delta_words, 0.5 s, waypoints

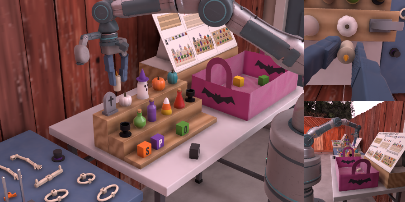R -137 646 1500, 9 99 -14, -84 0 -55, 24. Base. Camera 861, 0 43 90, 100 1 0

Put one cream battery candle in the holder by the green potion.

R right 23 up 26 near 96 tipaway 0 close 11 B500500500
